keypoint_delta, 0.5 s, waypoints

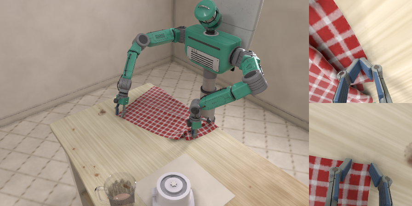R -260 1114 1441, -23 93 -28, -77 0 63, 40. L 215 1118 1221, 0 100 0, 22 0 -97, 0. Base. Camera 2040, -1 58 81, 100 2 0

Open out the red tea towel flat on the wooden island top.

R503503497488500511512499493 L527502501499500501500500501 B500500500
